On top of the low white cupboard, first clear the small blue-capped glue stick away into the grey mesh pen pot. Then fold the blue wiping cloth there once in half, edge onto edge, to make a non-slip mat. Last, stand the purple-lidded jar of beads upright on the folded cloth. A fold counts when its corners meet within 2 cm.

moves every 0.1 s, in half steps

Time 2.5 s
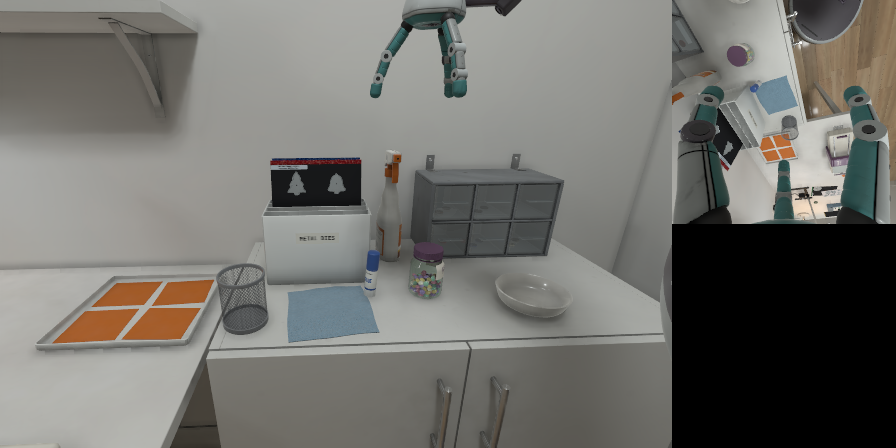C521 R529498370500600501431500427119t500431623i559534623m441534623e558427323

R502500500t500501500i499500500m501500500
R501512506502504500500t500504501i495497502m505497502
R498530514504508503500t500514504i481489505m519489505
R494552525507514505500t500504500i496498500m504498500
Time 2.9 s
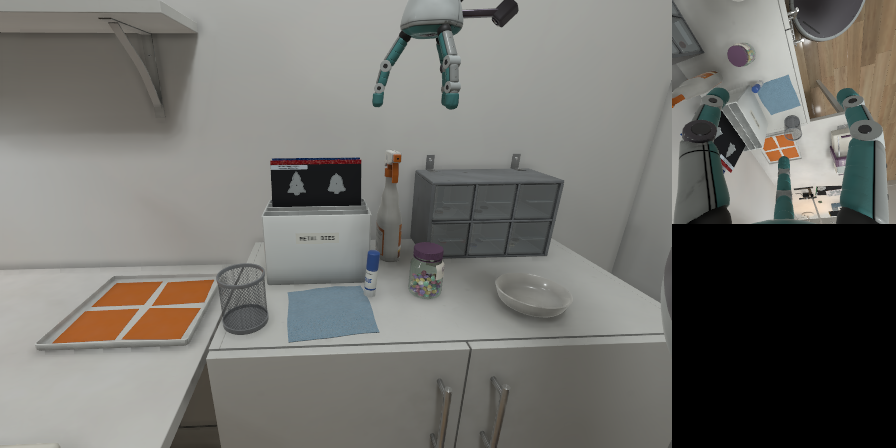C521 R528502372499600502429501430105t500439625i550529626m450529626e558428324

R490570535511520508500t500503499i499499498m501499498
R489584541512524510500t500504497i499499496m501499496
R488590543514526511500t500507499i495497498m505497498
R486592544514526511500t500509499i492495499m508495499
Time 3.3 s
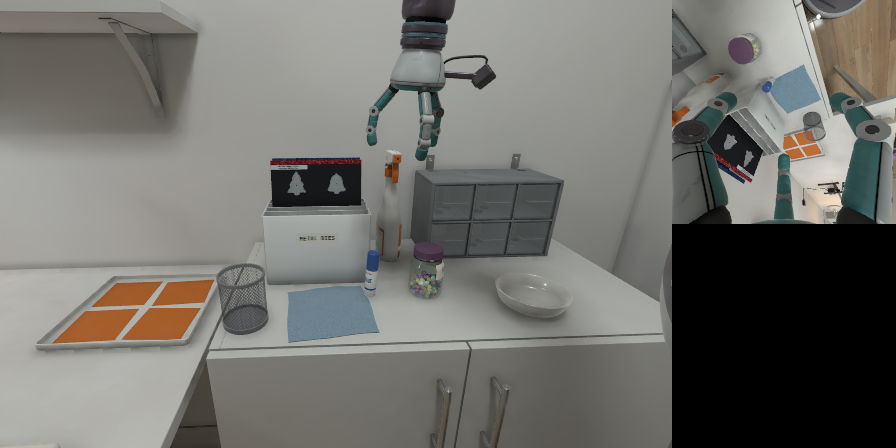C521 R525519380494599511418501443096t500445623i547527623m453527623e554433330

R486592544514526513500t500510500i490494500m510494500
R488592545514524513500t500508500i490494500m510494500
R488592545512522512500t500506500i490494500m510494500
R488590545512520512500t500505500i490494500m510494500
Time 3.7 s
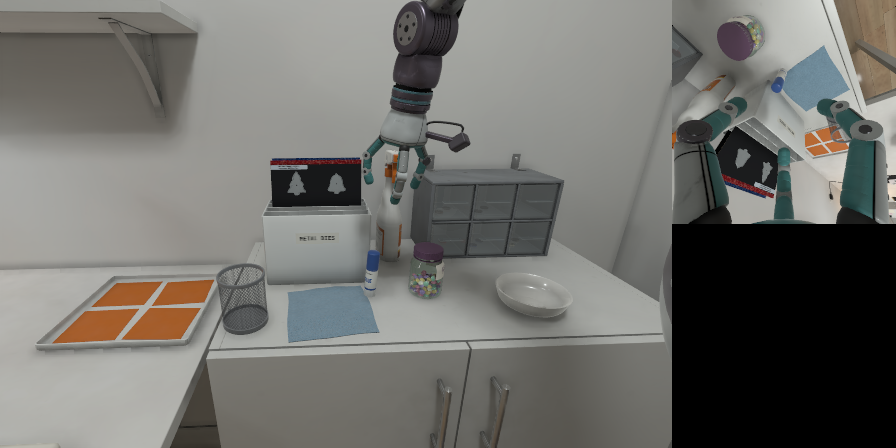C521 R522538390489597520410499457073t500454623i536521623m464521623e550443340

R486586544510518510500t500506500i495497500m505497500
R486582542508514510500t500507500i496497500m504497500
R489578541507510507500t500508500i496497500m504497500
R490566535503508505500t500510500
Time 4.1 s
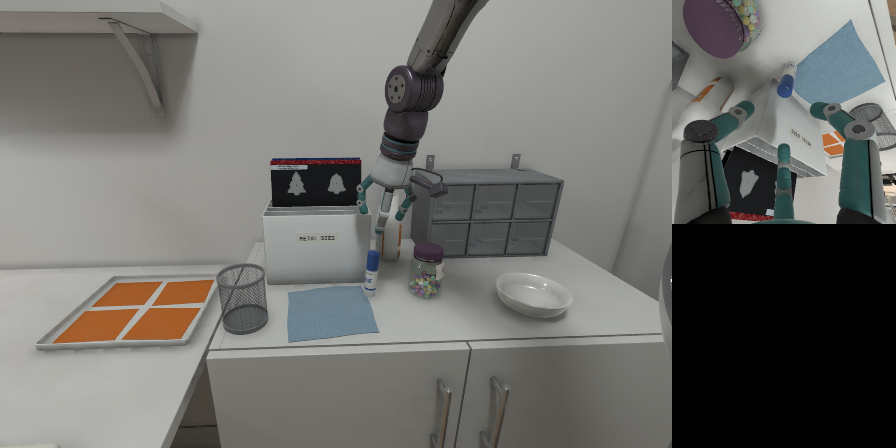C521 R519554398486596526406496465059t500462623i530518623m470518623e546456348

R493550527502504502500t500504500i494496499m506496499
R495530517t500514497i481489494m519489494
Rt500505499i493496499m507496499
R502502500t500515496i486492495m514492495
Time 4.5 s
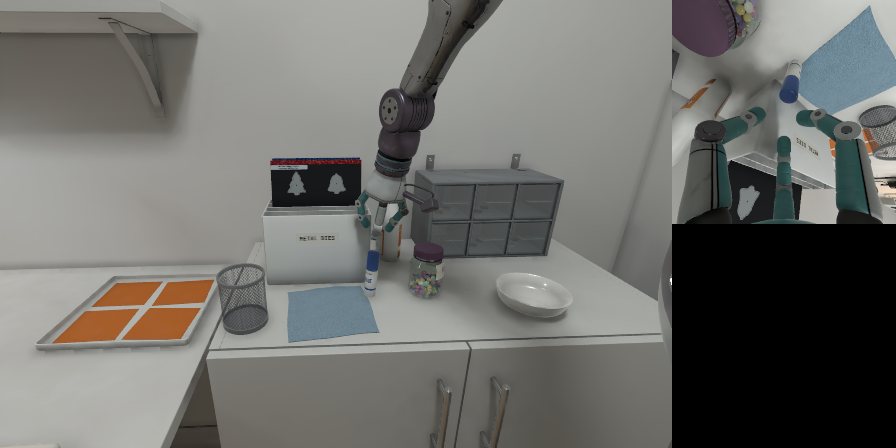C521 R518560401486595527406496466033t500472622i518511621m482511621e545464351

Rt500496502i509505503m491505503
hold
Rt500492502
hold
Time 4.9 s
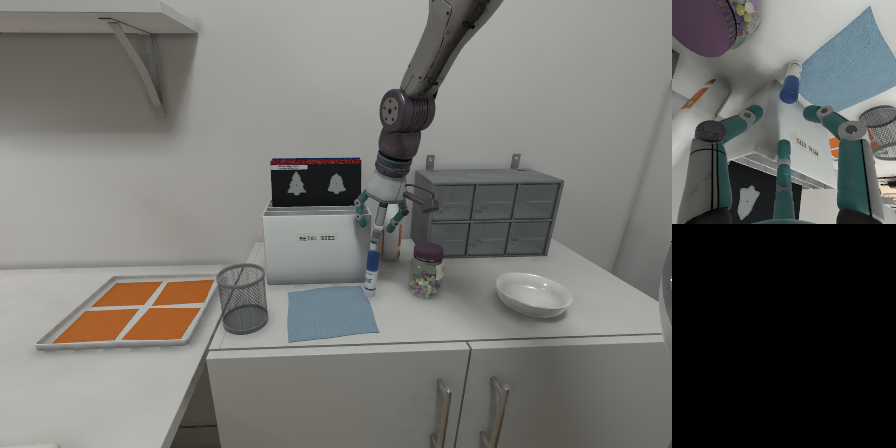C521 R518560401486595527406496466047t500469623i526515623m474515623e545464351

hold
R504496499
hold
hold
R502500500
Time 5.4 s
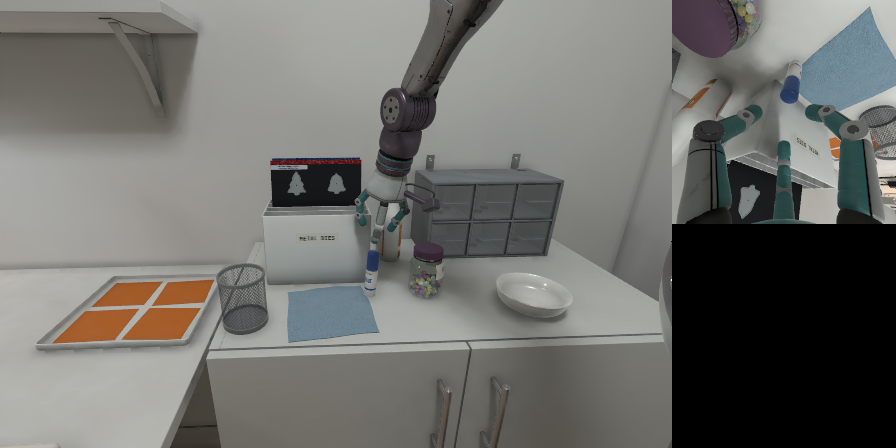C521 R518560401486595527406496466049t500469623i527516623m473516623e545464351

hold
R502504500t500501500i498499499m502499499
R500518498502500500500t500505499i493496498m507496498
R498536498t500504500i497498500m503498500
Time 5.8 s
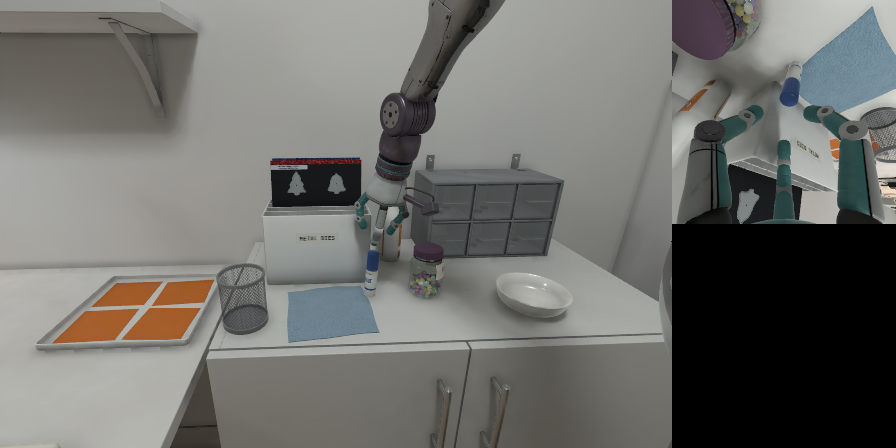C521 R518562401486595527406496466043t500471623i524514622m476514622e545465352

R498548500502500502500t500503499i496497499m504497499
R498550500502500502500t500502501i499500501m501500501
R498546500504500503500t500503499i496498499m504498499
R500538500t500499501i501500501m499500501
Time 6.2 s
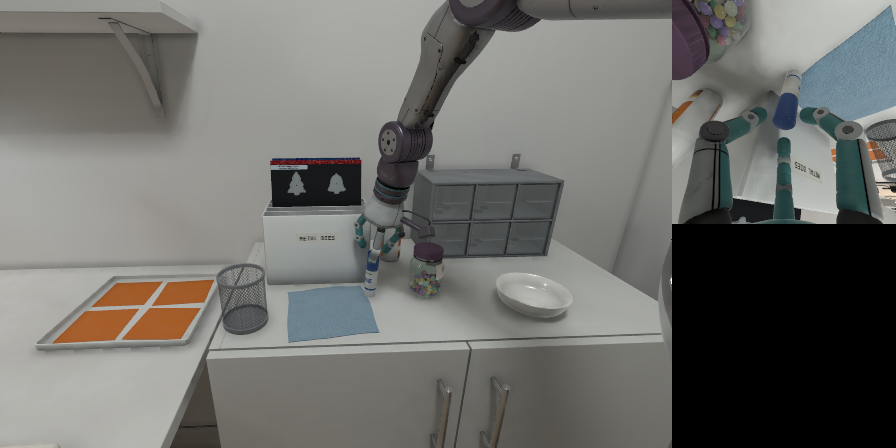C521 R517572401485595529406495466036t500474623i521512622m479512622e543472354

R500522500t500504499i494497499m506497499
R502508498t500500501i501501501m499501501
hold
Rt500504501i497498501m503498501
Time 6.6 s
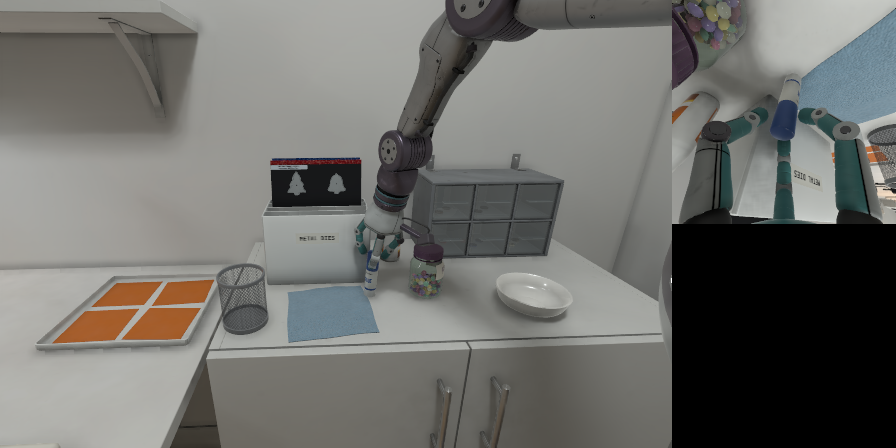C521 R517574401485594529406495466036t500475623i521512623m479512623e543475354

hold
Rt500506500
Rt500506500i495497500m505497500
Rt500506500i495497500m505497500
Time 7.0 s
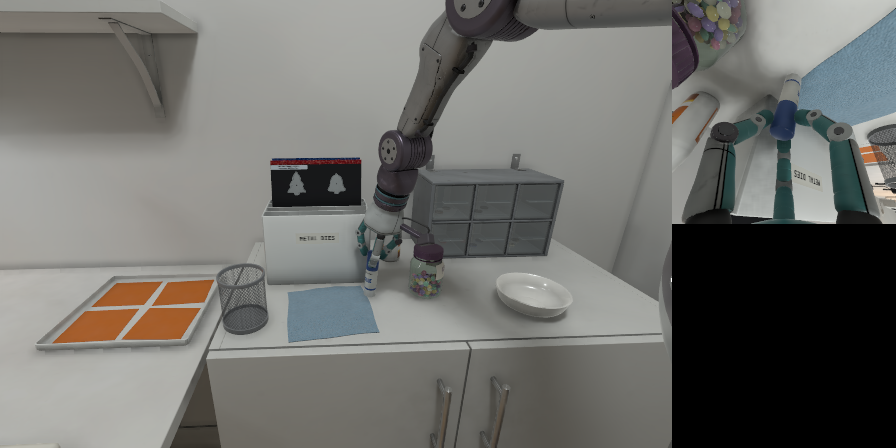C521 R517574401485594529406495466024t500481624i516509624m484509624e543475354

Rt500506500i495497500m505497500
Rt500503499i495497498m504497498
Rt500507496i490494494m510494494
Rt500512494i485491491m515491491
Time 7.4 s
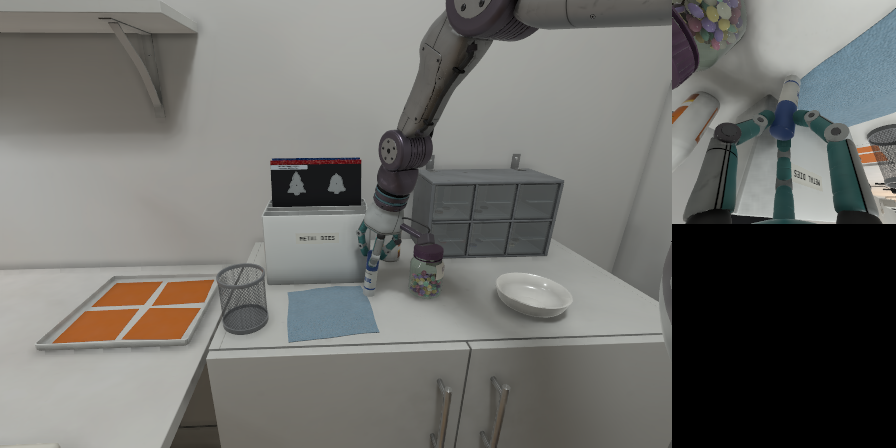C521 R517574401485595529406495466021t500482624i515508624m486508623e543475354

Rt500513493i485491491m515491491
Rm514492492
Rt500512494
hold
hold
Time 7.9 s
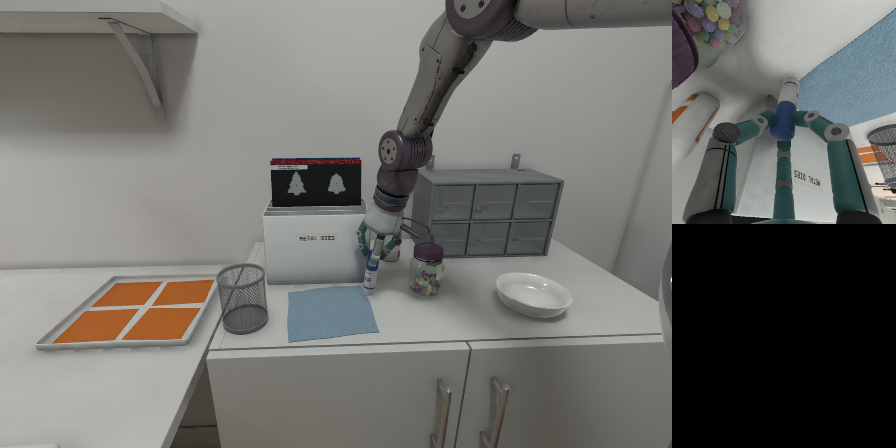C521 R517574401485594529406495466020t500483623i514508623m486508623e543475354

R502476500
R502450500
R502424500
R502410498
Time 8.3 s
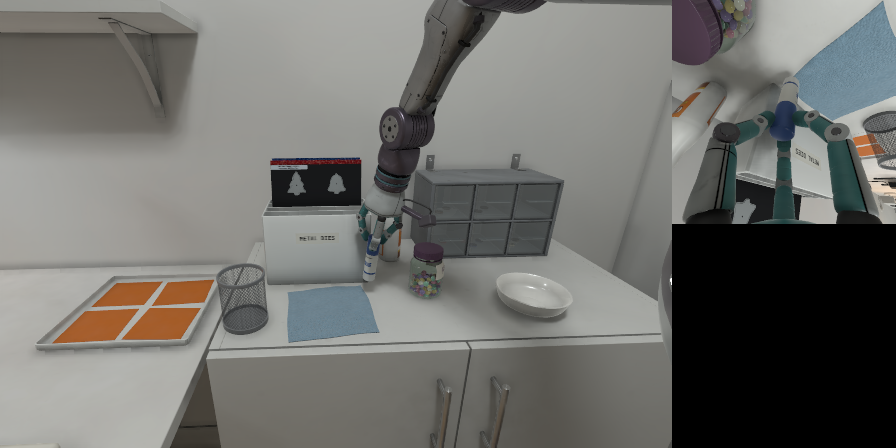C521 R517563402484594529406495466020t500483623i514508623m486508623e544468353

R502400498
R498402498
R479416492500494500500
R454434484500490500500
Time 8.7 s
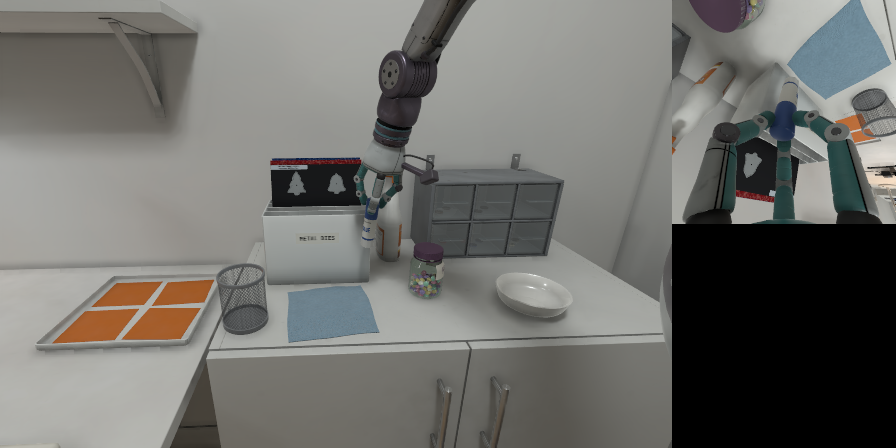C521 R515545400484594529407495464020t500483623i514508623m486508623e546455347

R430464473500484500500
R414488467502482502500
R407502463502480502500
R405504463502480502500
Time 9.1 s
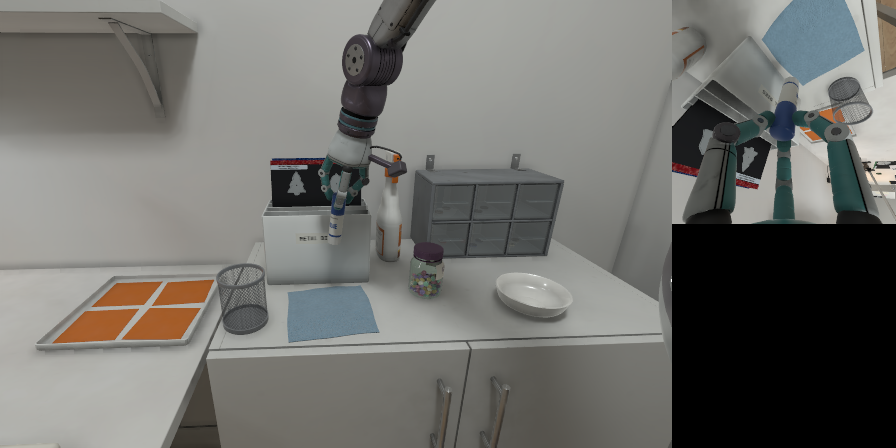C521 R500543395480594527411495454020t500483623i514508623m486508623e539455343

R405504463502480502500
R405504463502480502500
R403502463502480502500
R403502463504480503500
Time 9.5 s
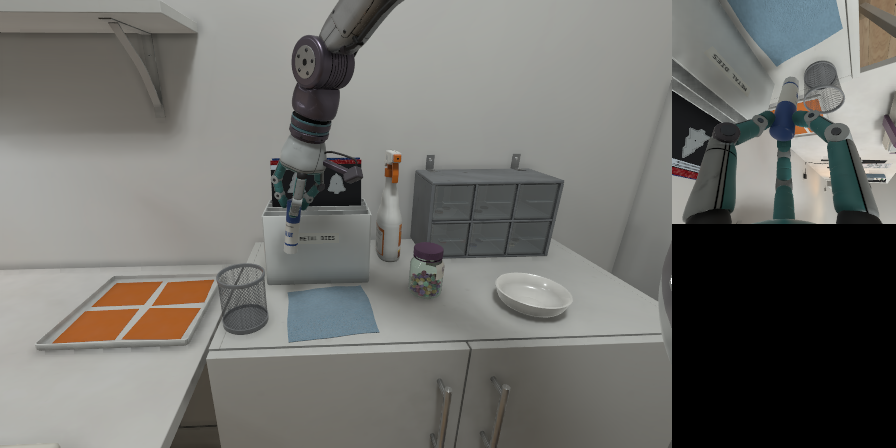C521 R478544387475594524420494440020t500483623i514508623m486508623e530461339

R405502463504480503500
R411502464504480503500
R428502469502484502500i486490492m513492493
R449502477502488502500i486490492m513492493
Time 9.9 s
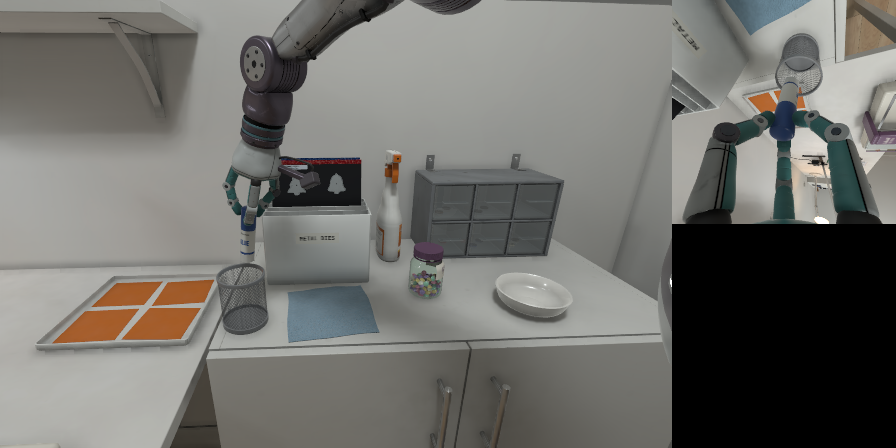C521 R461544381471593522428495431020t500483623i514508623m486508623e521471335

R474500487i486490492m513492493
Ri486490492m513492493
Ri486490492m513492493
Ri486490492m513492493
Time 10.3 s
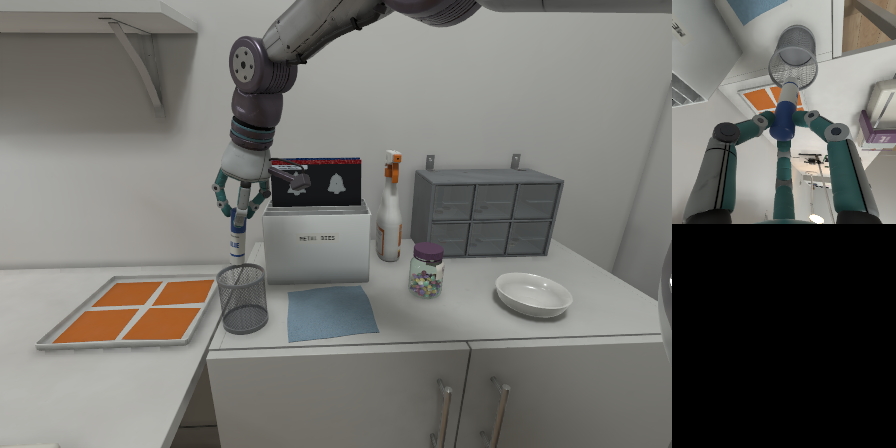C521 R459544380470593522429494430020t500483623i514508623m486508623e520474334

Ri486490492m512492493
R502508502i486490491m512491493
R499528504502500502500i486490491m512491493
R497550506i486490491m512491493
R495568507503500505500i487490492m512491493
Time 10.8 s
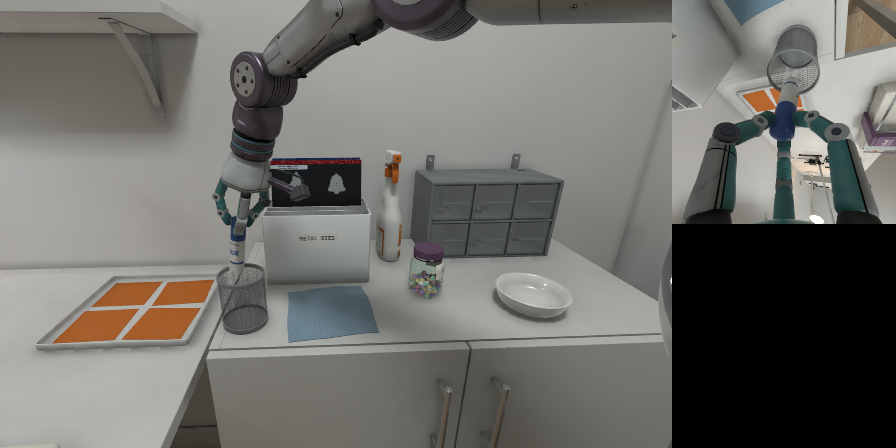C521 R458550380470592523429494430020t500483623i514508623m486508623e519479335

R495578507503500505500i487490492m512491493
R494578509505500507500i487490492m512491493
R497568508505500507500i487490492m512491493
R499554506505500507500i487490492m512491493
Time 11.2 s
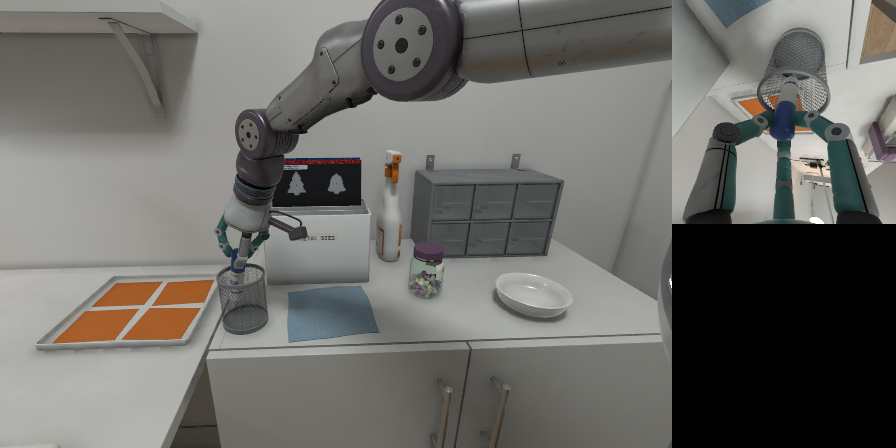C521 R456565382467591525429494429020t500483623i514508623m486508623e518492335

R501534504505500507500i487490492m512491493
R502516502i487490492m512491493
Ri487490492m512491493
Ri487490492m512491493
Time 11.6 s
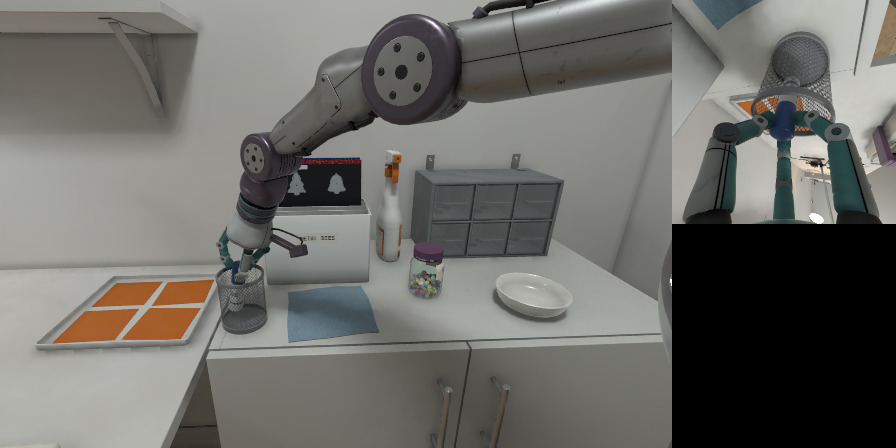C521 R456570382464589527430493429020t500483623i514508623m486508623e519496335

Ri487490492m512491493
Ri487489492m512491493
Ri487489492m512491493
Rt500506497i493494496m506495497
R504496501t500501500i499500500m501500500
R504494501t500498500i502501500m498501500
R504492499t500496500i503502500m497502500
R504490499
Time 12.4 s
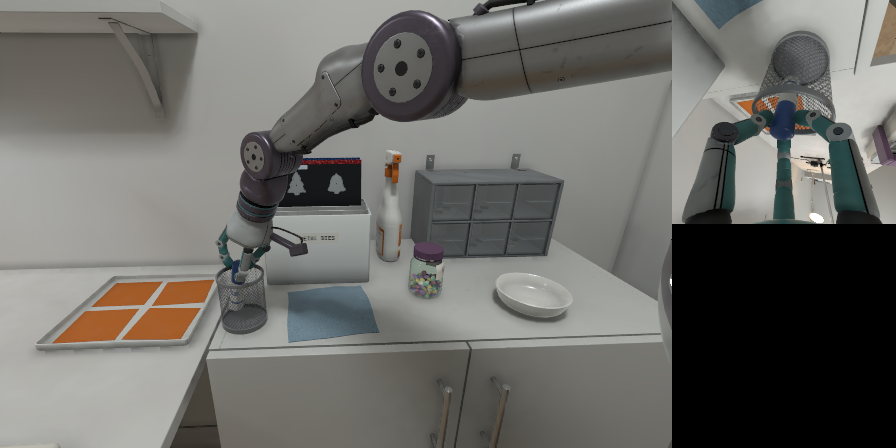C521 R456569382464589527430493429025t500480623i516509623m484509623e519495335

R507486497
R511476498t500500499
R515460495498502500500t500501500m499501500
R531448497496508499500t500498500i503502500m497502500
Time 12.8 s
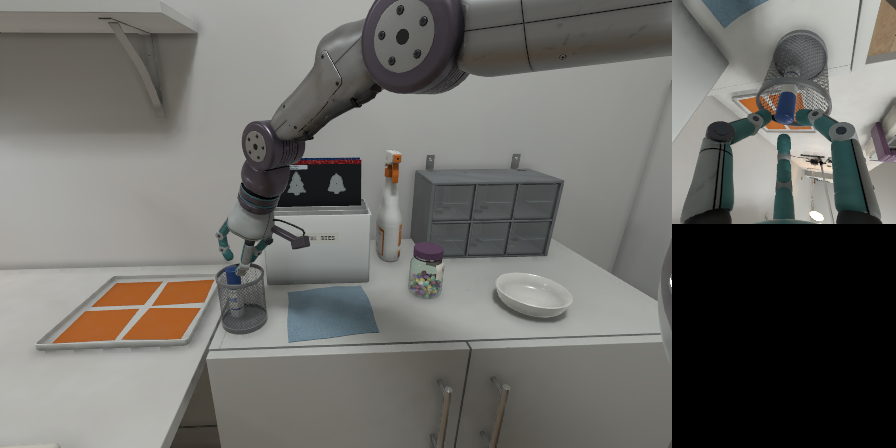C521 R457565382464589527429493430028t500479623i518510623m482510623e519488335

R553446499492516499500
R572458505489524496500t500493500i506503500m494503500
R583476511485530495500t500495500
R591490516483534495500t500492500i507504500m493504500
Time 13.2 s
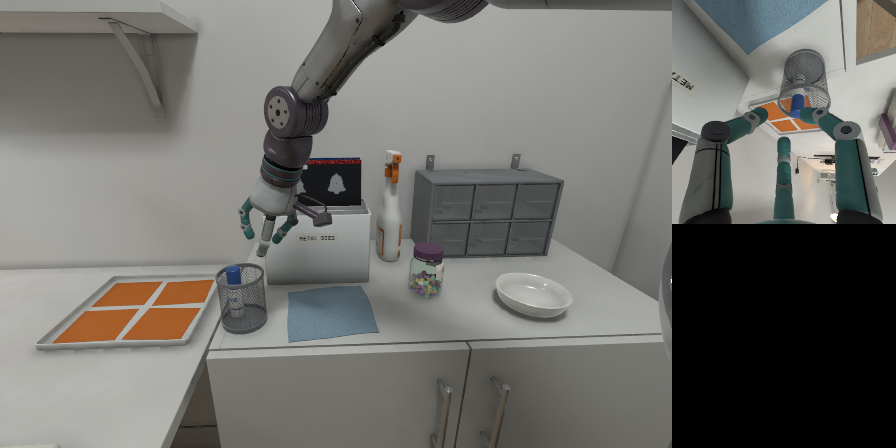C521 R469557382469592526419490442039t500474623i522513623m478513623e523472337

R593494516483536495500t500495500i505503500
R592494518485536495500t500493500i507504500m493504500
R592494518485536493500
R594494519485536493500t500493500i506504500m493504500
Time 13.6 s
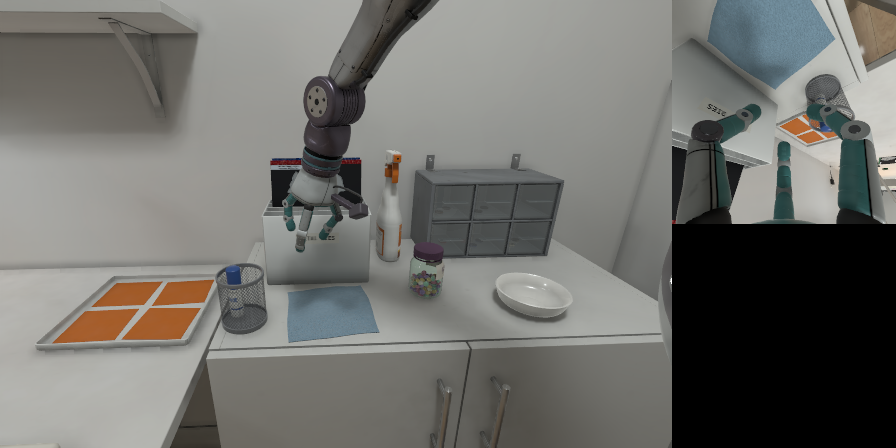C521 R487556385479595523407488465053t500466623i529517623m471517623e530465341

R594494521485536495500
R595498523487536496500t500493500i507504500m494504500
R595500525489536496500i505503500
R597502527489536496500t500493500i507504500m494504500
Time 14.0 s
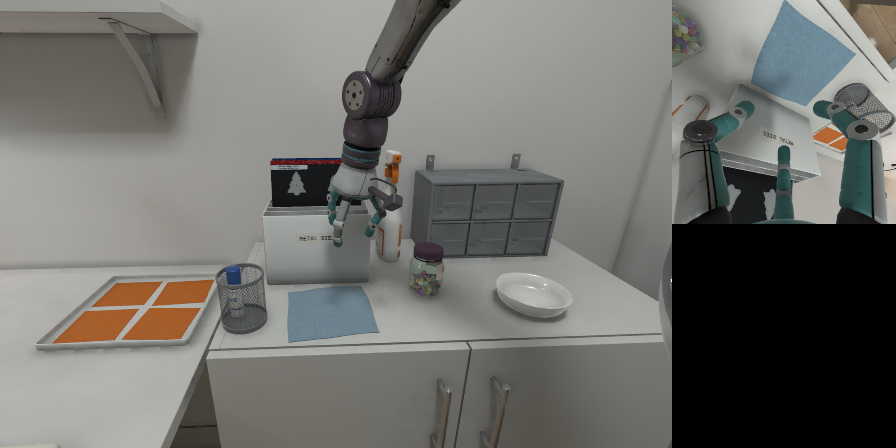C521 R503555389486597519402488487066t500460623i534520623m466520623e538461345

R598504531489538496500
R600506534490538496500t500493500i506504500m493504500
R599508536490538498500
R601510536492538499500t500493500i506503500m494504500
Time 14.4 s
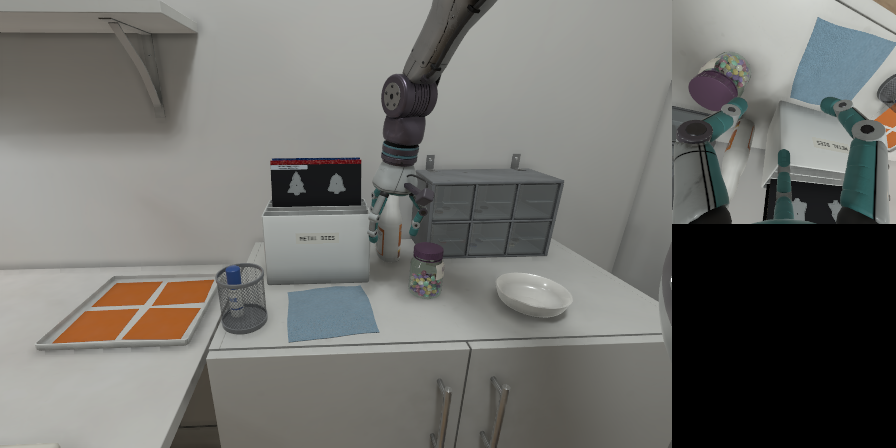C521 R525557396493599514402491517082t500453623i541524624m459524623e547461351

R599512538492536499500
R587512534492532499500t500495500i505503500m496503500
R570508527494526499500t500497500
R546504516498516500500
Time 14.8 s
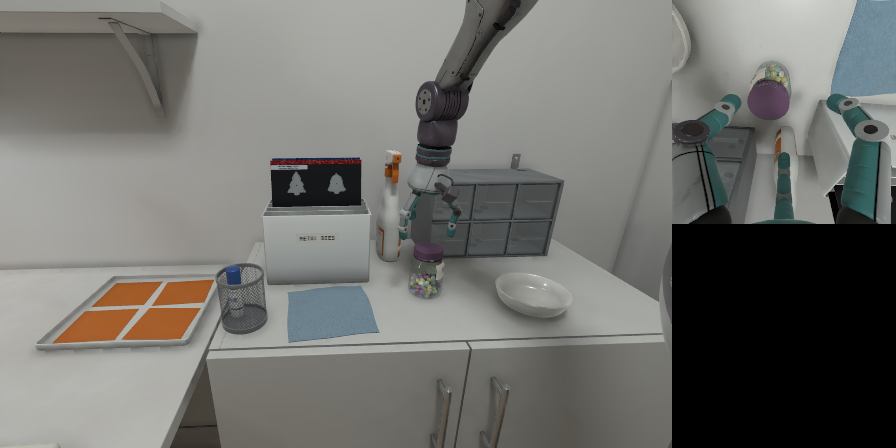C521 R542559403497599510408493540093t500447623i546527624m454527623e557464356

R523502508500508500500
R508500501500502500500
hold
hold
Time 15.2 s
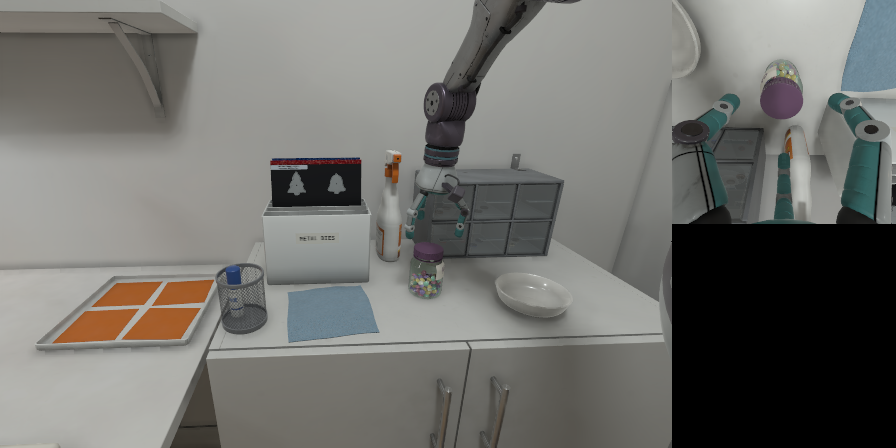C521 R545560404497600509410494543095t500446623i547527624m453527623e558465357

R500518498t500501500i499499500m501500500
R500538498t500502500i501500500m499500500
R502556500t500506500i495497500m505497500
R502560500t500502500i497498500m503498500
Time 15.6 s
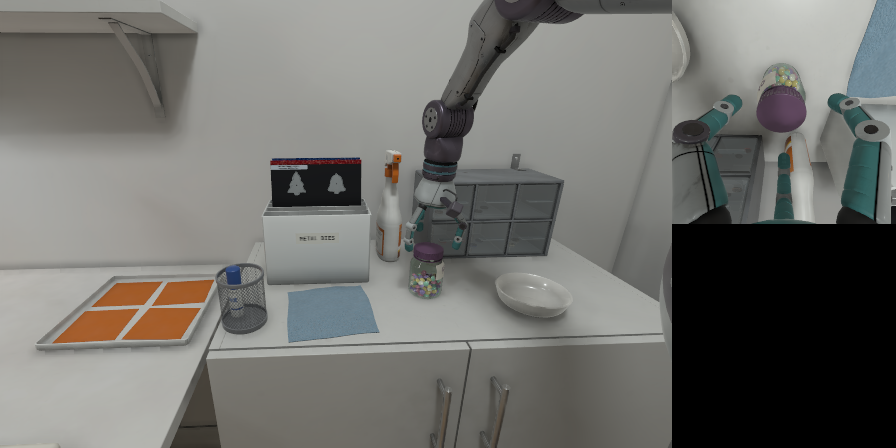C521 R545568404497600509410494543090t500450623i545526624m455526623e558470359

R502562498t500506500i491495500m509495500
R502560498t500501500i499499500m501500500
R502554498t500505500i492495500m508495500
R502544498t500498500i502501500m498501500
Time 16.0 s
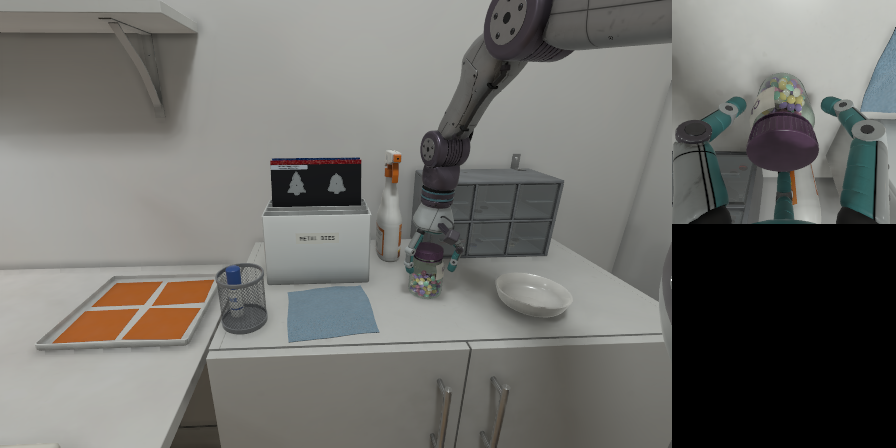C521 R545580404497600509410494543079t500453623i539523624m461523624e558480361

R502526498
hold
hold
Rt500506500i497498500m503498500
hold
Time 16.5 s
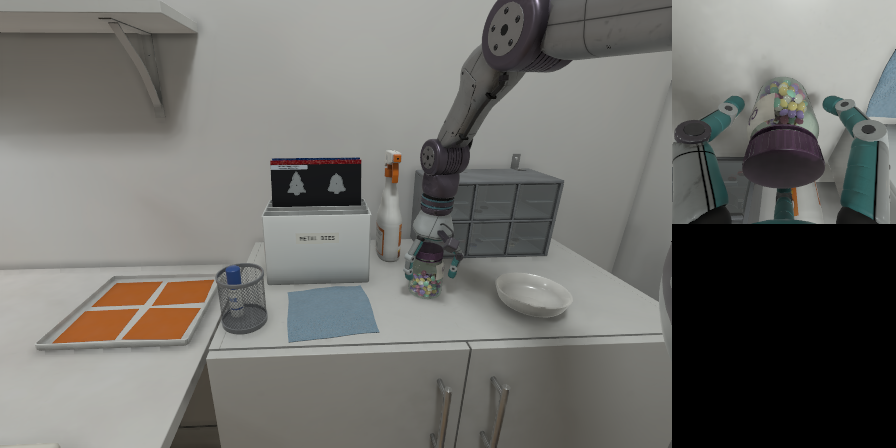C521 R545582404497600509410494543084t500451623i542524624m458524624e558483361

hold
Ri497498500m504498500
Rt500501500i496498500m504498500
Rt500501500
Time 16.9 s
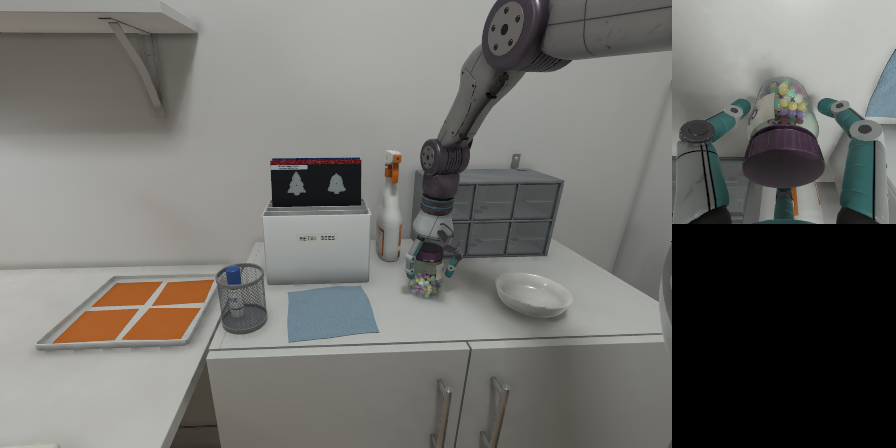C521 R545582404497600509410494543073t500457623i537522624m463521624e558483361

Rt500496500i496498500m504498500
Rt500496500i496498500m504498500
Ri496498500m504498500
Ri496497500m504497500
Ri496497500m500500499
Rt500504500i496498499m504498499
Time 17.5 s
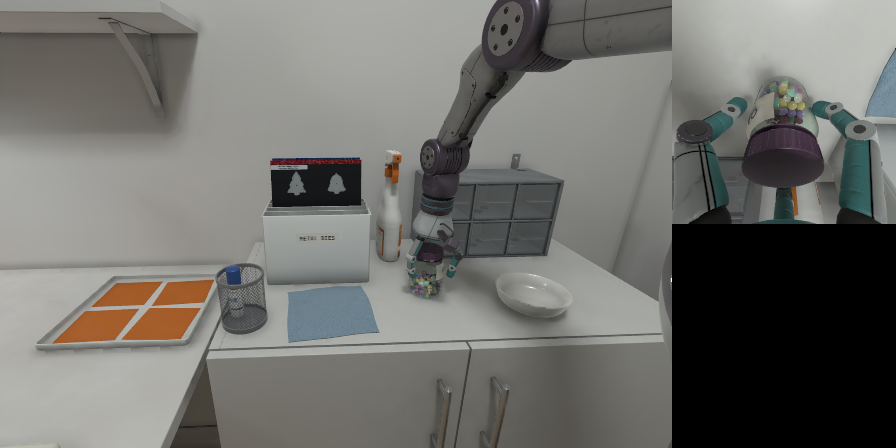C521 R545582404497600509410494543070t500453623i533519624m466520623e558483361

Rt500512499i487492497m513492497
Rt500521497i477487491m524486492
Rt500524495i471483487m530483488
hold
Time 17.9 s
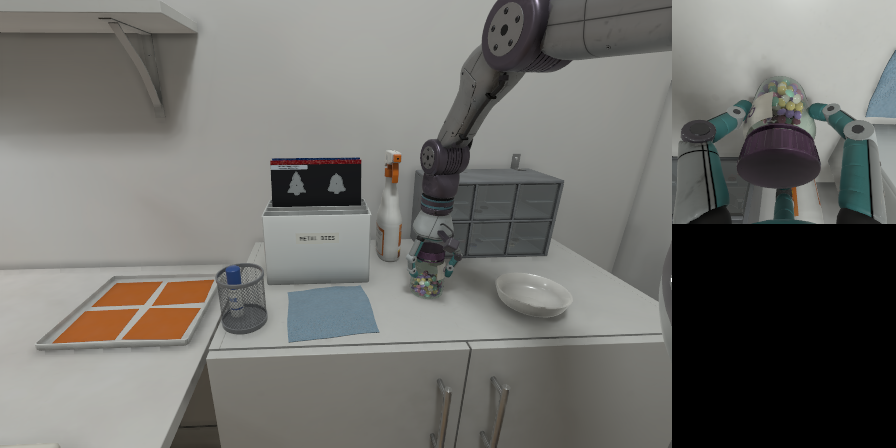C521 R545582404497600509410494543061t500459623i530517623m469518623e558483361

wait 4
R498498498
hold
hold
hold
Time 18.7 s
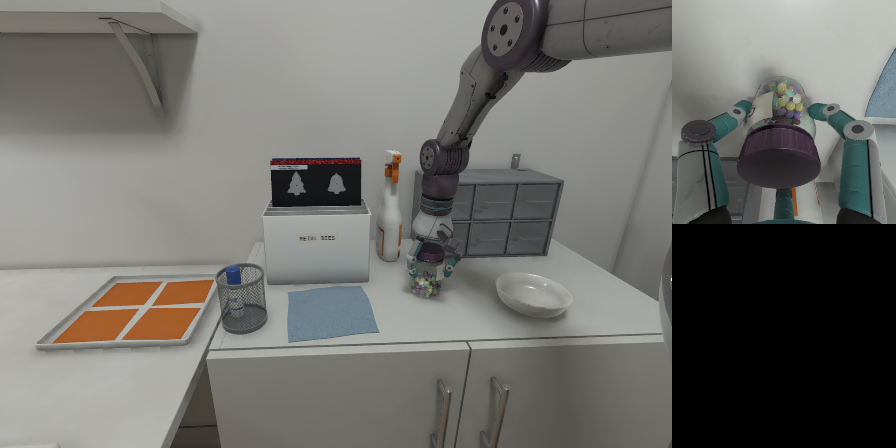C521 R545582404497600509410494543061t500459623i530517623m469518623e557483361

R501482508
R499470518
R498474532
R496486544
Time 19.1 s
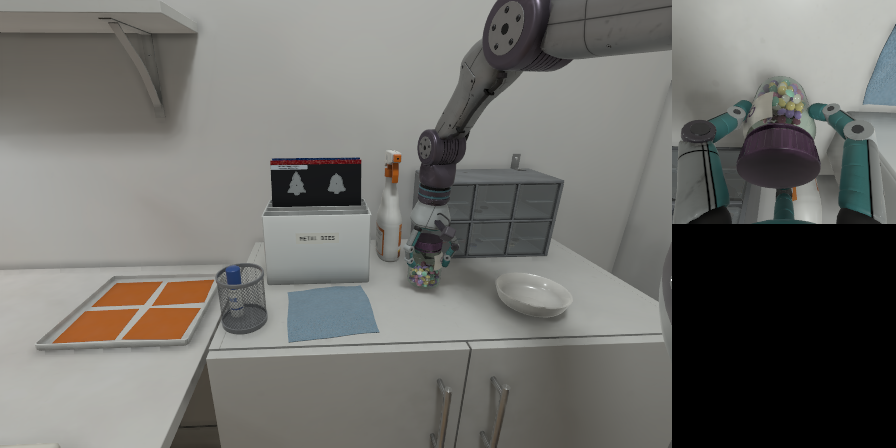C521 R545578408498600509410494543061t500459623i530517623m469518623e558483361

R497498550500502500500
R496506546
R499516530502502500500
R500520514
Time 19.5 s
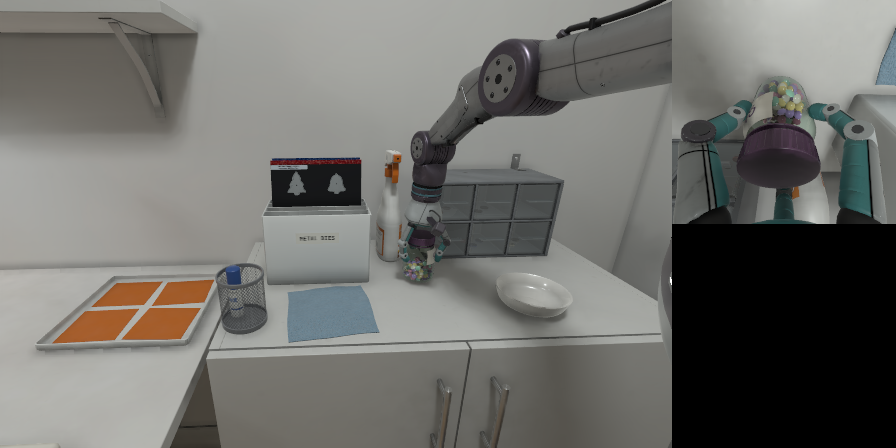C521 R544580416498600509410494544061t500459623i530517623m469518623e558496362

R501514504
hold
hold
hold
R502500500t500526493i468482484m533482484
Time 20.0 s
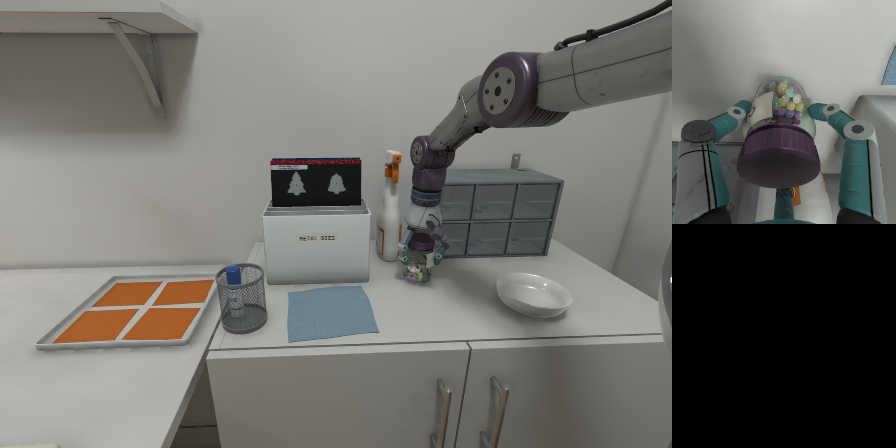C521 R544582417498600510410494544061t500459623i530517623m469518623e559499362

R502504498t500520496i474486490m526485490
Rt500507499i491495498m510495498
Rt500499500i501501500m499500500
R500502498t500496500i503502500m497502500
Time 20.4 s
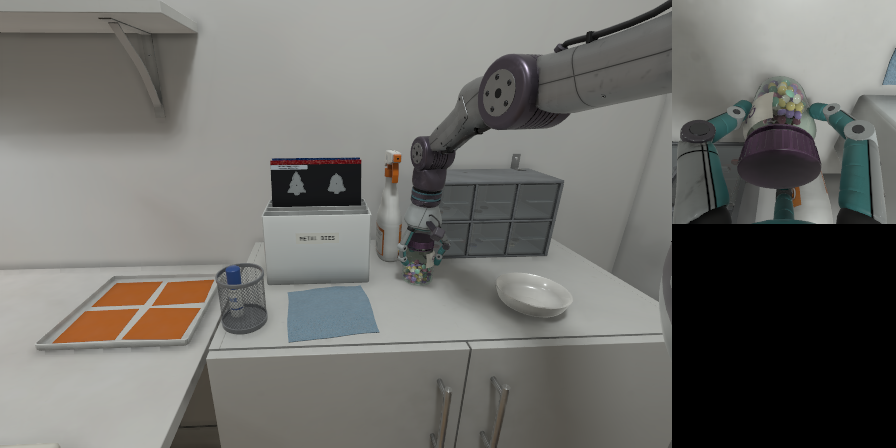C521 R544582417497599510410493544063t500459623i530518623m468518623e559500362

Rt500495500i504502500m496502500
Rt500488500i513508500m488507500
Rt500492500i511507500
Rt500497500m493504500
